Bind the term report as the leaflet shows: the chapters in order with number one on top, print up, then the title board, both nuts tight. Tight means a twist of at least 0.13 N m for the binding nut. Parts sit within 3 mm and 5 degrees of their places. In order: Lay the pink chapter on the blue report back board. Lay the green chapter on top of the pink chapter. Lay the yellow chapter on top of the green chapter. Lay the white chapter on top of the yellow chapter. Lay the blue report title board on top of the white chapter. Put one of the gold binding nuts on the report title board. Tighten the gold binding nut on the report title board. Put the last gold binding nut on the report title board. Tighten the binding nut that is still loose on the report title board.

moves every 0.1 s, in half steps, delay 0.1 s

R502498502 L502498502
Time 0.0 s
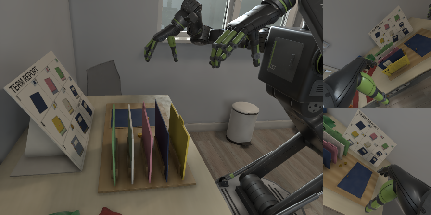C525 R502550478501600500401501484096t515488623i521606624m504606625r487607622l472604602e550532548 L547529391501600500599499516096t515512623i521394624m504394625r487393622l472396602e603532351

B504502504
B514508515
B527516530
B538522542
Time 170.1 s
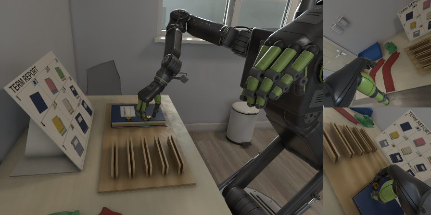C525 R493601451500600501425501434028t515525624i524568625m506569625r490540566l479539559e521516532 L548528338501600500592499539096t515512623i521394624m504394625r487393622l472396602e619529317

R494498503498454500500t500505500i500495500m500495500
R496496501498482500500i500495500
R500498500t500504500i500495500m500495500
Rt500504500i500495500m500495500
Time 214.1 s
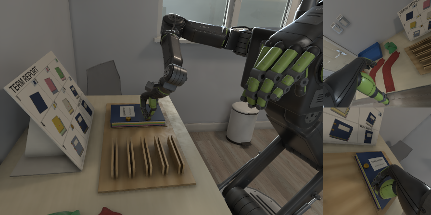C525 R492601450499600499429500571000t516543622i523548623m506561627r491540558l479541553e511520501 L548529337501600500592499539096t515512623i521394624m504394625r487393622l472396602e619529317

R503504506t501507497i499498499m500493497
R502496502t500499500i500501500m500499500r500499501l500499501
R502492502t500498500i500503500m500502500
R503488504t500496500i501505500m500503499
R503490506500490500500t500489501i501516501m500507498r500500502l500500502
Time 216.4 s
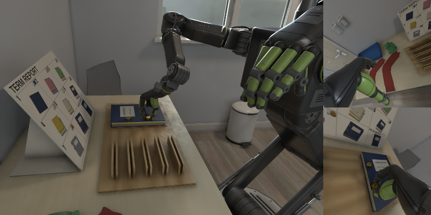C525 R492602451500600500416500554014t515533625i524562625m506561625r490540566l478539559e512518505 L548528337501600500592499539096t515512623i521394624m504394625r487393622l472396602e619529317

Rt500503499i500498500m500499500
Rt501513496i499493498m500494498r500501498l501500499
Rt502521492i498490496m500490496r500500497l501500497
Rr500500497
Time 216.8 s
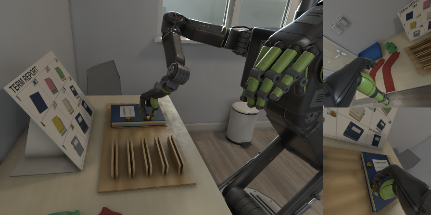C525 R492602451500600500416500554007t516536624i524558625m506559625r490540565l479539559e512518505 L548529337501600500592499539096t515512623i521394624m504394625r487393622l472396602e619529317

Rr500500497l501500497
R501502504500512500500t501517494m500492496r500500497l500500498
R499504504500528500500r500500497l500500498
R499504504500528500500t500515495i498493498r500500497l500500498
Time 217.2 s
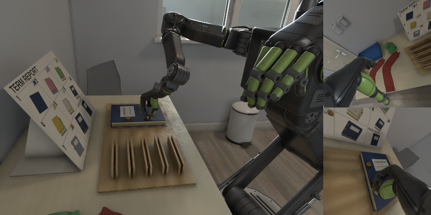C525 R493602451500600500419500558004t517539624i525558625m506557625r490540561l479540555e512518504 L548529337501600500592499539096t515512623i521394624m504394625r487393622l472396602e619529317

Rt500514495m500494497l500501498
Rt500513495m500496498r500501498l501501498
Rt500513495r500501498l500501498
Rt499513496i498493498m501499500l500501498
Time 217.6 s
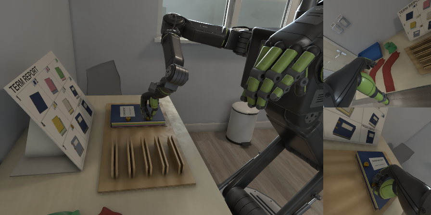C525 R493602451500600501425500566003t517538624i525559626m505553622r490541558l479540553e512519502 L548528337501600500592499539096t515512623i521394624m504394625r487393622l472396602e619529317

Rt501512496r499501499
R496504503498514500500l500501499
R496506503498530502500t502509497r500501499
R496506503498526502500t502509498i498493498r500502499
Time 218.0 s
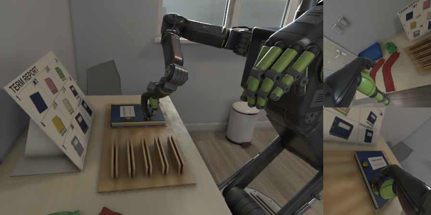C525 R493601451500600500429500571002t513539623i525559626m506553623r490542557l478542551e511520502 L548528337501600500592499539096t515512623i521394624m504394625r487393622l472396602e619529317

R496504503500512500500t503508498i498494498m500501501
Rt503508498
Rt503506498i498495498
Rr500499501l501500501
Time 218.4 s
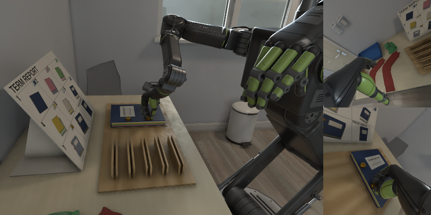C525 R493601452500600501436500576003t512538624i525559626m506553623r490543556l478542551e511521500 L548529337501600500592499539096t515512623i521394624m504394625r487393622l472396602e619529317

R498504500498502500500t503505499i499496499m500501501r500499502l501499501
R498504500498512500500t504507499i499495499l501499502
R498506498498526500500t504508498i499494499
R498506498500524500500t504507498
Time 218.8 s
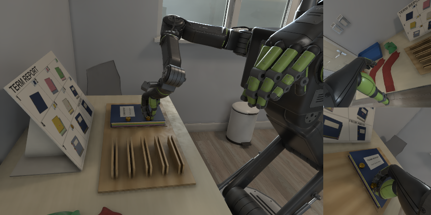C525 R493602452500600500441500580005t512537624i524559626m505554624r490542558l478541552e511521500 L548528337501600500592499539096t515512623i521394624m504394625r487393622l472396602e619529317

Rt504505499i499495499
Rt504504499i499496499r500499501l501500501
Rm501500500r500499502
Rt503504499r500499503l501499502
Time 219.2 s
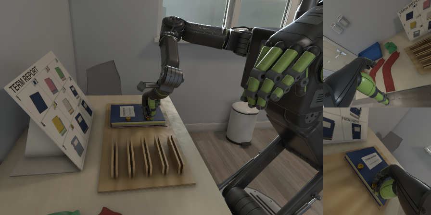C525 R493602451500600501447499585006t513536624i524559626m505556625r490542558l478541553e511522497 L548528337501600500592499539096t515512623i521394624m504394625r487393622l472396602e619529317

Rl501499502
Rt502506499
hold
hold
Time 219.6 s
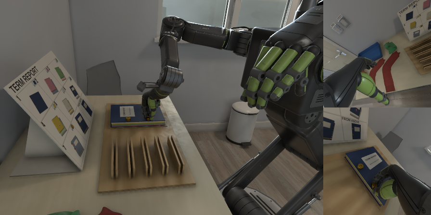C525 R493602451500600501447499585007t513536625i524559626m506556625r490541561l478540556e511522497 L548528337501600500592499539096t515512623i521394624m504394625r487393622l472396602e619529317

Rt502504499
R498504502498502500500t502503500i499497499m501500500r500500501l501500501
R498504502498514500500r500500502
R498504502498526500500t502504499m500499500l500500502
